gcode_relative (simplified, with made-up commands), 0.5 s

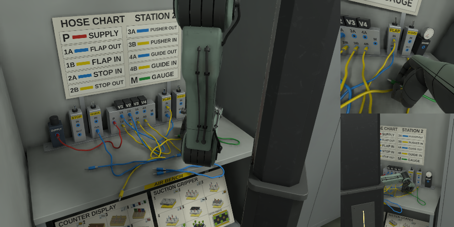R 260 -483 10, 39 12 -91, 30 -96 0, 0, tips 22 42 131, 25 67 131, 8 52 78, -13 49 70. Base. Camera -57 642 733, 28 -84 -46, -95 -32 0

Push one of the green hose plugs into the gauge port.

G91 G1 X1.4 Y1.4 Z-6.7 A0.0 B0.0 C0.5 S0.0
M100 (thumb) -0.3 -3.6 4.0
M100 (index) -1.2 4.8 4.4
M100 (middle) 0.1 -0.3 6.1
M100 (ring) 0.1 0.4 4.6
